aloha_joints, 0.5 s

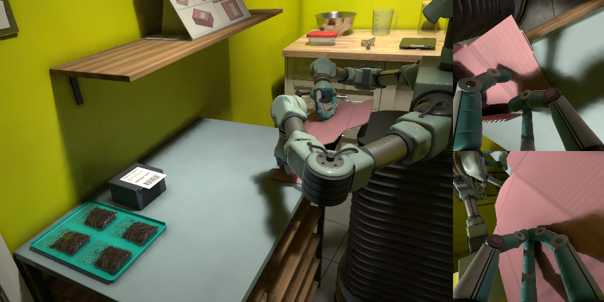R joints 63 43 -55 115 -80 80 -38, 371 -35 889, -32 83 -46, -37 -56 -74, 0, tips 0 -6 146, 6 2 146, -4 3 147. L joints 87 65 -80 125 -114 103 123, 392 258 813, 3 -21 -98, -7 97 -21, 49, tips 0 -21 116, 31 -20 145, -32 -22 147. Torso joints 186. Base. Camera 87 1147 1413, 45 -75 -48, -88 -47 -8
[1.525, 1.129, -1.389, 2.188, -1.991, 1.804, 2.141, 0.34, 0.000, -0.021, 0.116, 0.031, -0.020, 0.145, -0.032, -0.022, 0.147, 1.106, 0.753, -0.954, 2.003, -1.388, 1.401, -0.657, 0.00, 0.000, -0.006, 0.146, 0.006, 0.002, 0.146, -0.004, 0.003, 0.147, 0.186, 0.000, 0.000, 0.000]

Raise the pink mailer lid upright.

[1.515, 1.121, -1.403, 2.185, -2.007, 1.805, 2.146, 0.34, 0.000, -0.021, 0.117, 0.031, -0.019, 0.146, -0.034, -0.019, 0.148, 1.105, 0.728, -0.942, 1.920, -1.319, 1.440, -0.633, 0.34, 0.000, 0.024, 0.123, -0.031, -0.018, 0.109, 0.033, -0.019, 0.107, 0.186, 0.000, 0.000, 0.000]
